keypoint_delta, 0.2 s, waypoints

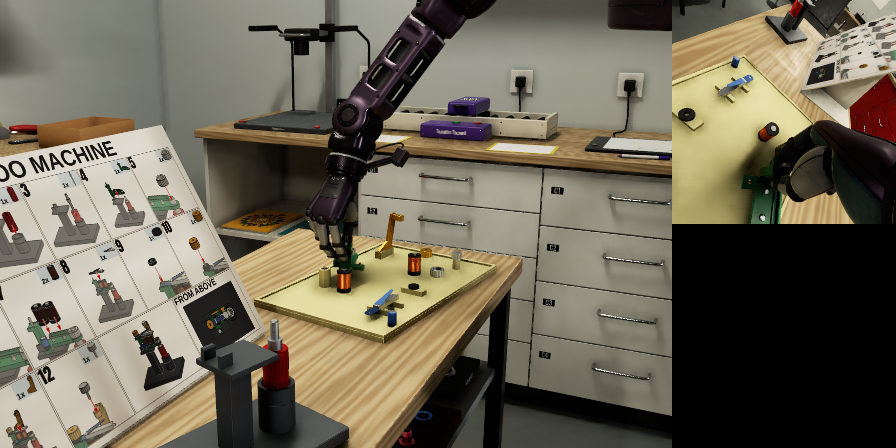R 8 351 1098, 11 98 16, -57 20 -79, 2, tips 11 31 104, 21 47 106, 5 44 104, -8 34 50, -18 33 45. Base. Camera 402, 0 27 96, 100 0 0

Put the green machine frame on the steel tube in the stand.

R496486493501500497506499505t504511496i497491496m500499499r500501498l500501499 B500500500
